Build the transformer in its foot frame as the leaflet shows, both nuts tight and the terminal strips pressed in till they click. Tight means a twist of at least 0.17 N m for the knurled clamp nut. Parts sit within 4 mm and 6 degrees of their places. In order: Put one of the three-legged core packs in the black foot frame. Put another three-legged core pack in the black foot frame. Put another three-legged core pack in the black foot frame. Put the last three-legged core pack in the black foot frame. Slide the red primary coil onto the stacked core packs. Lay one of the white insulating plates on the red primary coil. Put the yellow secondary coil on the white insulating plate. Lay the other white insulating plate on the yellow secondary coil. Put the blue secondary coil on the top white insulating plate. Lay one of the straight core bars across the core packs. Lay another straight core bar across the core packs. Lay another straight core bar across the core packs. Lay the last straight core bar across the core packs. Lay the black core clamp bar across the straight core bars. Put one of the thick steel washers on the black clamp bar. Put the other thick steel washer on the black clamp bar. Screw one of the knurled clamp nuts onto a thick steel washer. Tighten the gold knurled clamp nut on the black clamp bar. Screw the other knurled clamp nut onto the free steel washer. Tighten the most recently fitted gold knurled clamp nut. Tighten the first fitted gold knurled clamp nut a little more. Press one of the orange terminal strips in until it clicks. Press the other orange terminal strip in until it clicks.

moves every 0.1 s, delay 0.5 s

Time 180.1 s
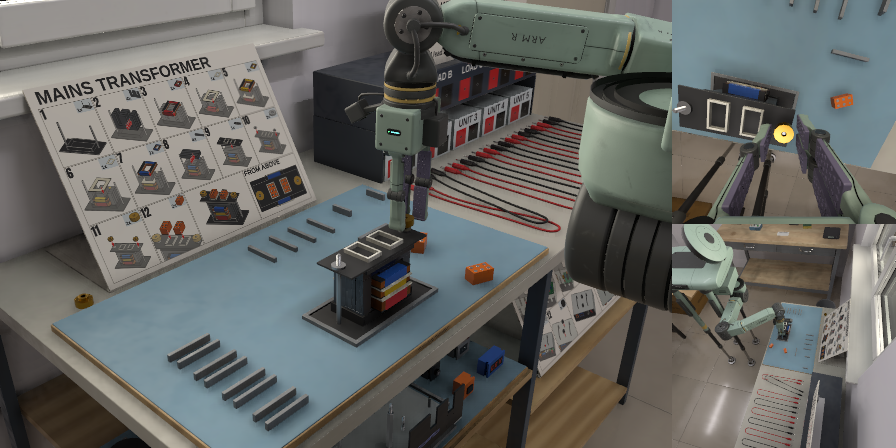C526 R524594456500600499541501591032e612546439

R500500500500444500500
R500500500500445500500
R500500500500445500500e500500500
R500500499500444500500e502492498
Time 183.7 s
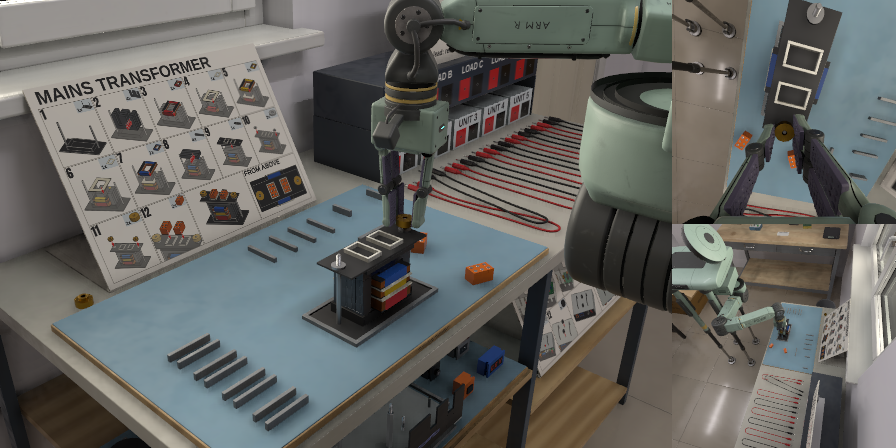C526 R524594456500600500418500557022e612534436

R499501501500557500500e500505502
R499501501500556500500e499500501
R499501501501557500500e499504502
R499501501501556500500
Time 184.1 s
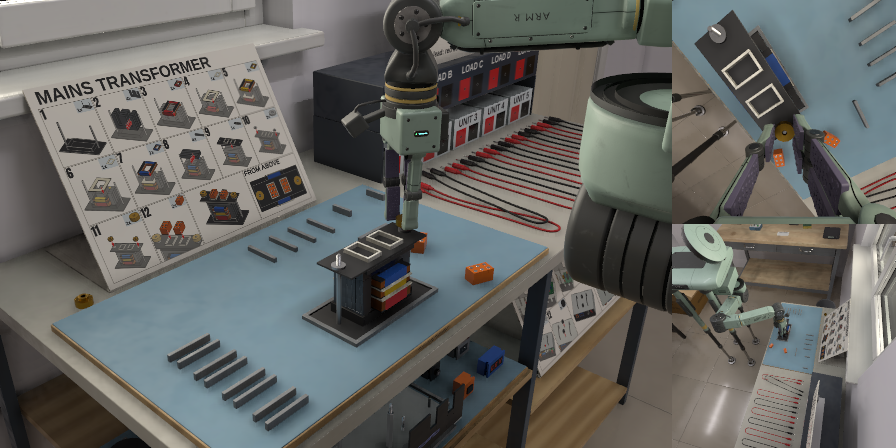C526 R524594456500600499487501599022e612527434

R499501501500556500500e499500500
R499501502500555500500e499502501
R500501502500557500500e499499500
R500501502500557500500e499504502
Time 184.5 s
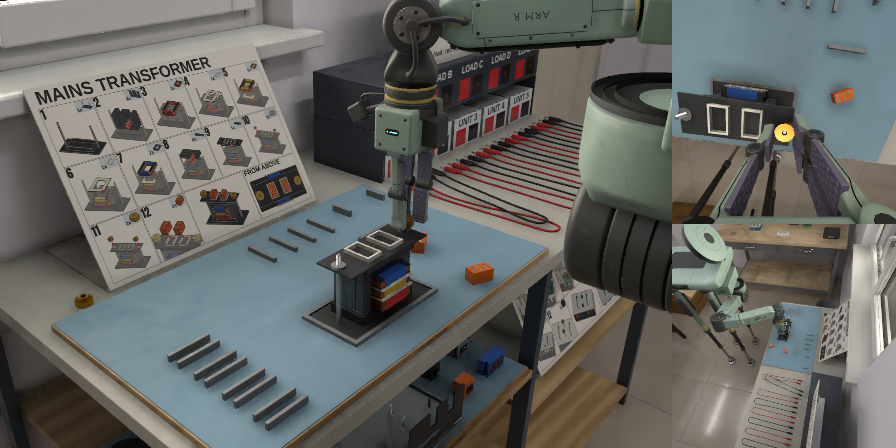C526 R524594456500600499565501576022e611527434

R500501501501557499500
R500501501500556499500e499500501
R500501501500556500500e500503501
R500501501500555500500
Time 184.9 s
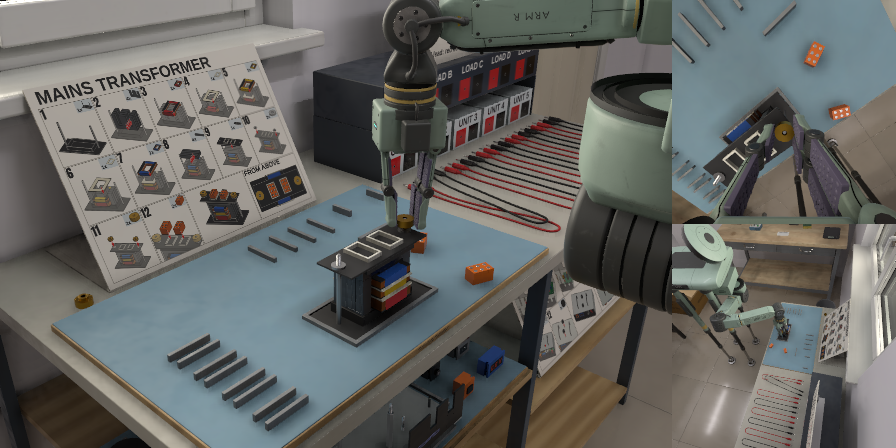C526 R524594456500600499599500513022e611528434

R500501501500553500500e497487496
R500501501500535500500
hold
hold
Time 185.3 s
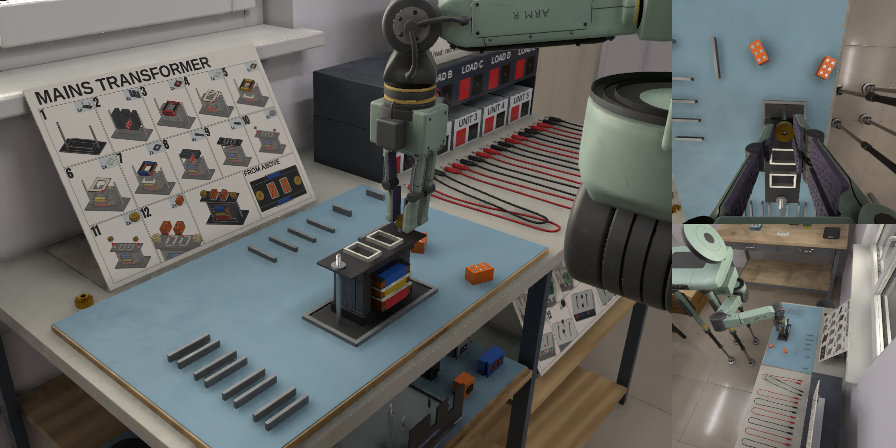C526 R524594456500600500569500427022e611527434

hold
R500500500500500500515
R500500500500496500509
R500500500500476500500
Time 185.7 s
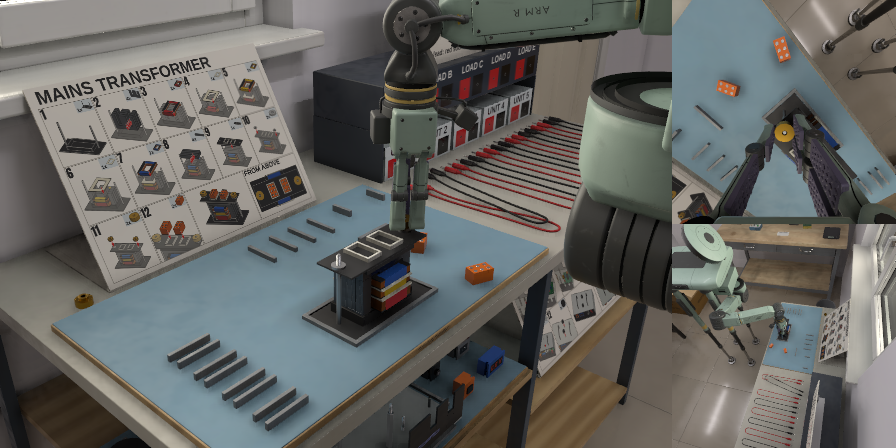C526 R524594456500600500506500400022e611524433

R499500499500455500500
R500500499500445500500
R501500500501445500500
R500500500500444500500e502520506
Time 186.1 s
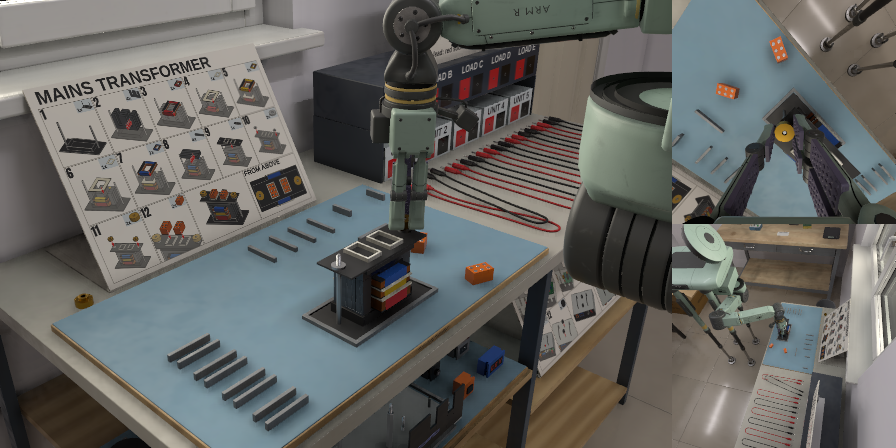C526 R524594456500600500504500400022e611524433

R500500500500444499500
R500500501500443500500
R500500500500445500500
R500500500500443500500
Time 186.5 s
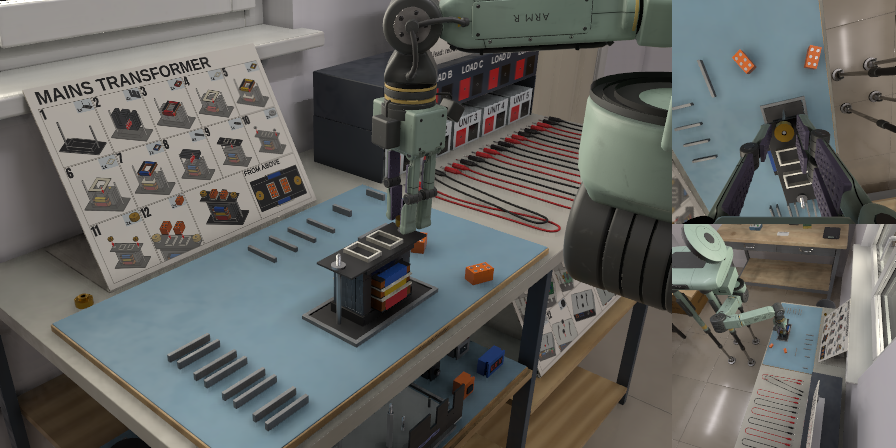C526 R524594456500600500564500424032e612529435

R500500500500444500500
R500500500500443500500e499517504
R500501500500443500500
R500501500500443500500
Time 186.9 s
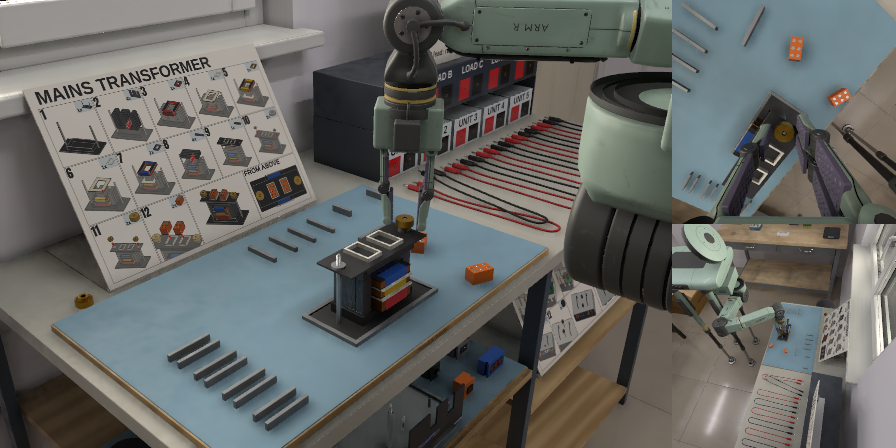C526 R524594456500600500600500496032e612536437

R500501500500444500500
R500500499500445500500e499497500
R499500499500444500500
R500500500500443500500
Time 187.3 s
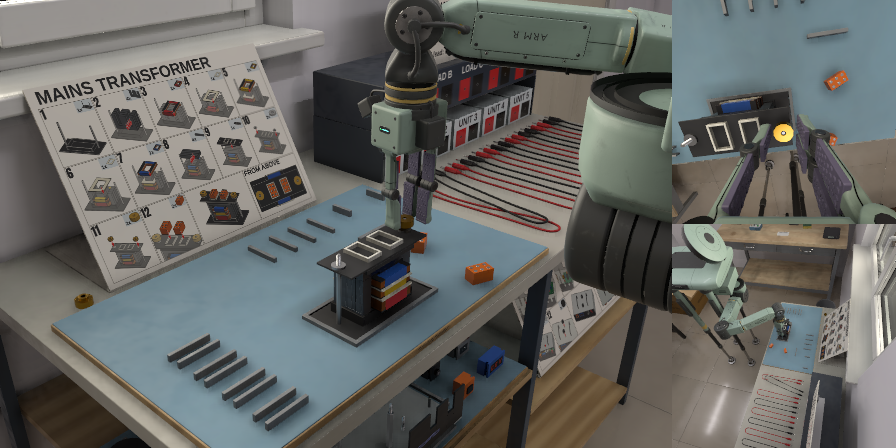C526 R524594456500600500570500571032e612543438

R500501500500444500500e498503501
R500500500500444500500e501491498
R501499500500443500500
R500500500500445500500
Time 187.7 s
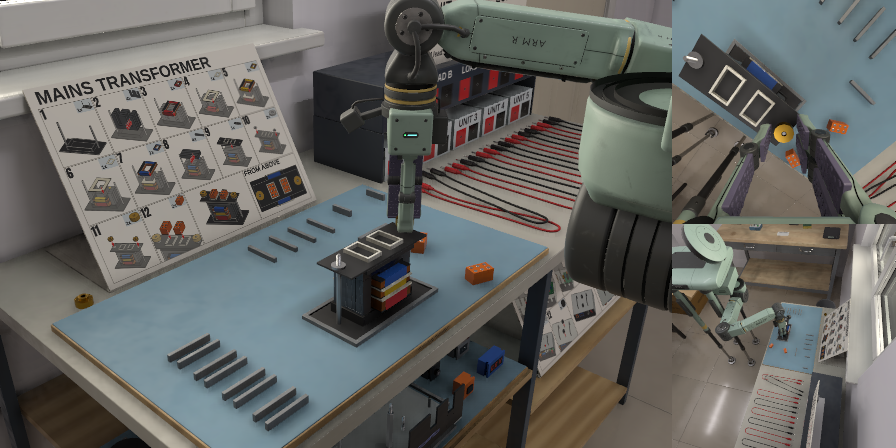C526 R524594456500600500494500600032e612546439

R499501501500445500500e500504501
R500500500500443500500e501491498
R501499500500444500500
R500500500500444500500
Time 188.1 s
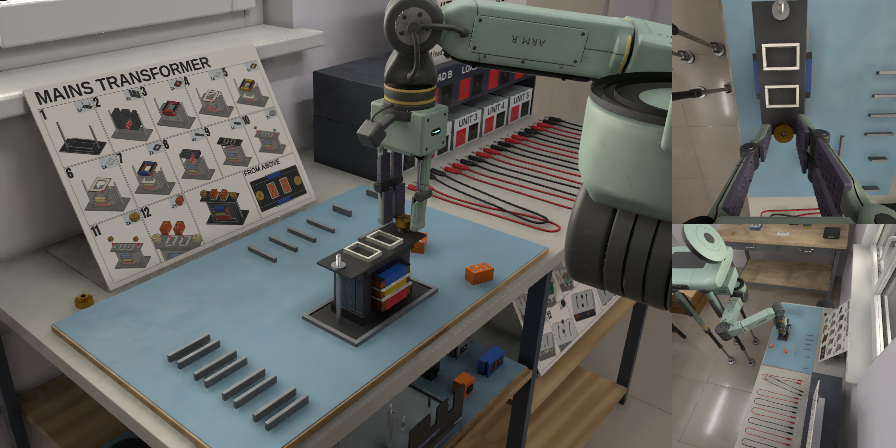C526 R524594456500600500428500570032e612546439

R500500501500443500500
R500500500500443500500
R500499500500447500500
R499500500500466500500
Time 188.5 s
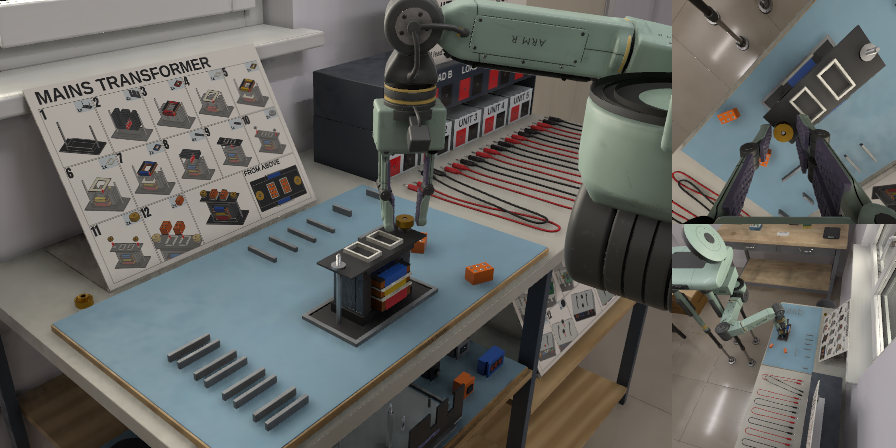C526 R524594456500600500400500495032e612546439

hold
hold
R500500500500500500485
hold
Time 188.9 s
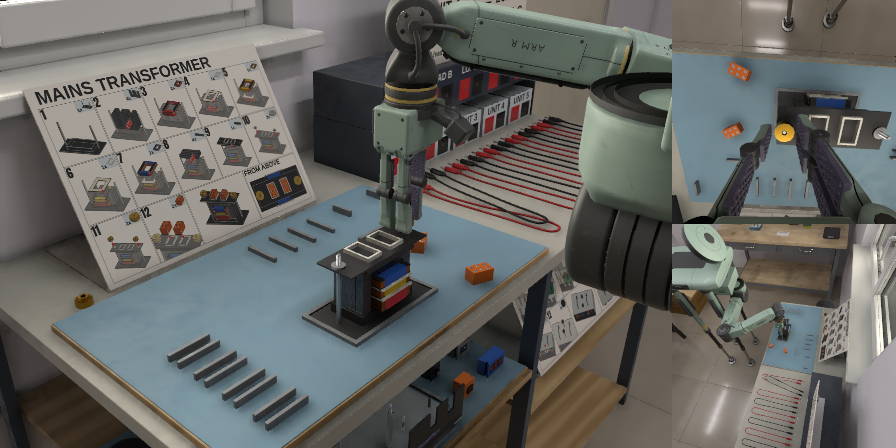C526 R524594456500600500445500417032e611550440

hold
hold
hold
hold
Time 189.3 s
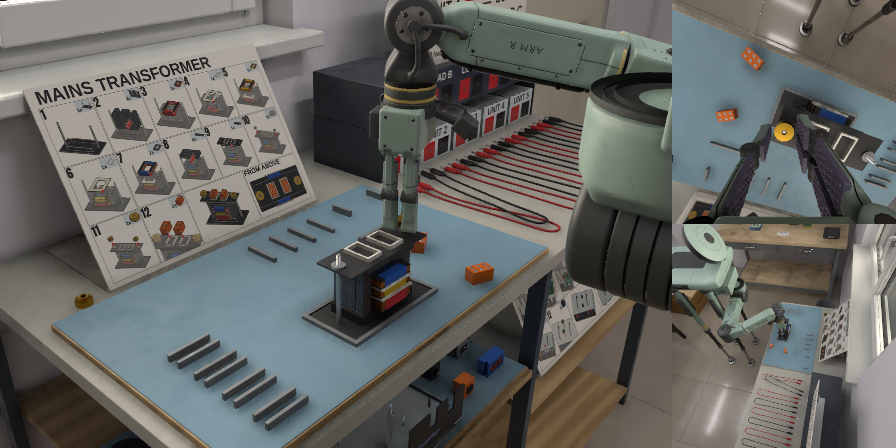C526 R524594456500600500462500407032e611552440

R500500500500500500493
hold
R500500500500504500500
R500500500500523500500
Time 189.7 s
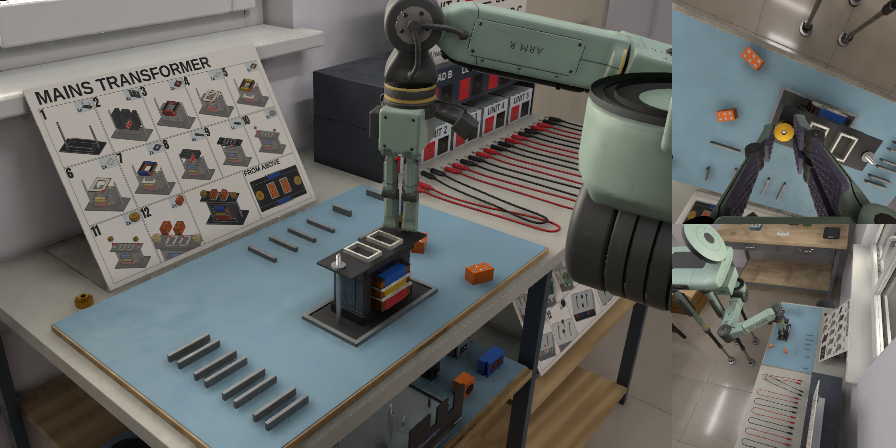C526 R524594456500600500463500407023e611552440

R501500500500544500500
R500500500500554500500
R500501499500557499500
R500501499500556500500
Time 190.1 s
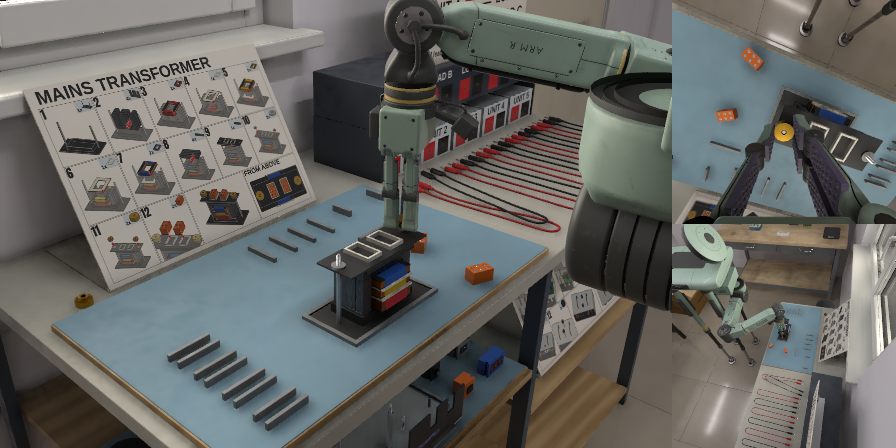C526 R524594456500600500462500407023e611552440

R500500499500555500500
R500501499500556500500
R500501499500556500500
R500501499500556500500
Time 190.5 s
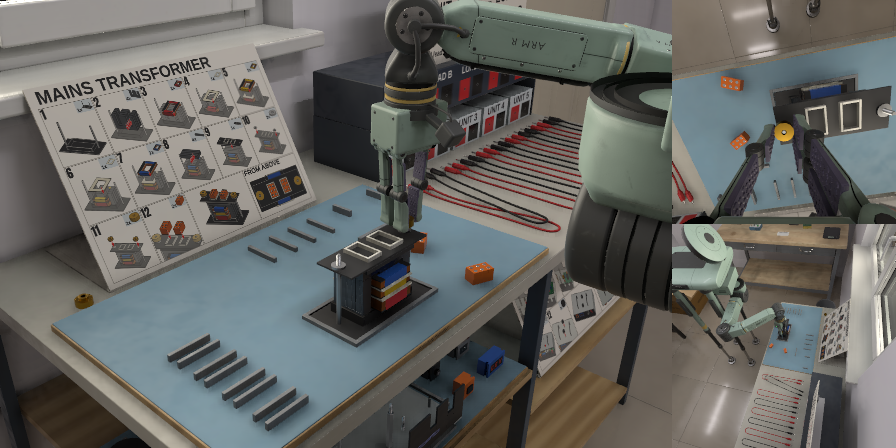C526 R524594456500600500414500449023e612548440

R499500499500556500500
R499500499500556500500
R499500500500556500500
R499500500500556500500
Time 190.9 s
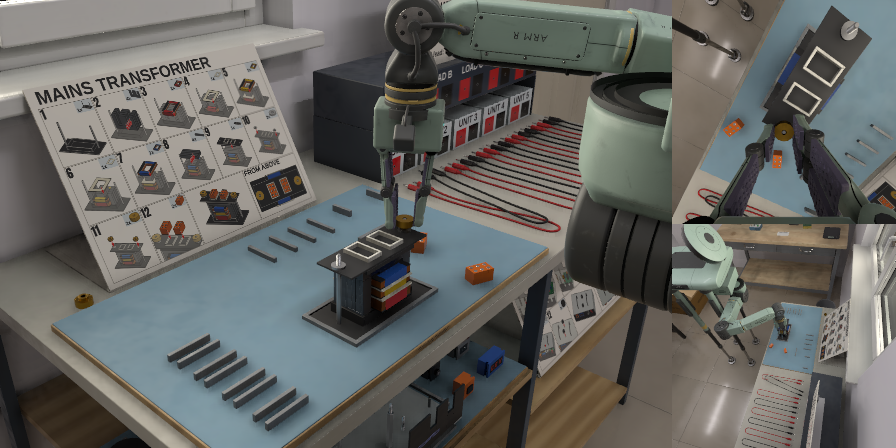C526 R524594456500600500404500529022e612543438

R499500500500557500500
R499500500500557501500
R499500500500556500500
R499500501500556500500e499495499
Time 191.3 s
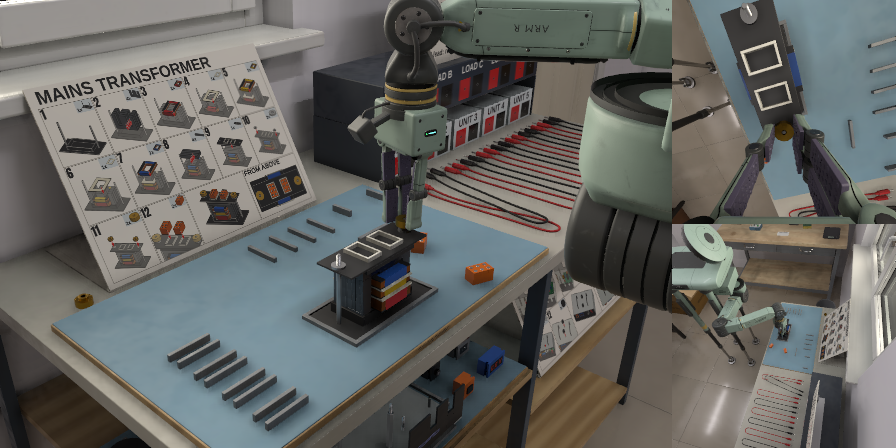C526 R524594456501600500457500590022e612536437

R499500501501555500500
R499500501501556500500e500505502
R499501501501556500500e500505502
R499501501501557500500e499498500
